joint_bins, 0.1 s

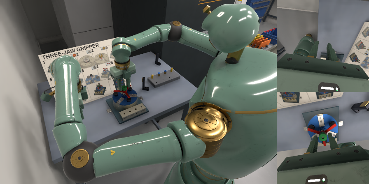R joints 113 -2 -96 72 -111 106 62, 507 61 133, 0 -1 -100, -39 -92 1, 34. L joints 98 54 -69 95 144 -140 -29, 520 323 169, -1 1 -100, 83 -56 -1, 28. Torso joints 260. Base. Camera 77 567 685, 42 -62 -67, -83 -56 0

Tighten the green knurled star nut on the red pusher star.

130 127 125 128 133 126 86 79 128 128 128 128 128 128 128 66 128 128 128 128
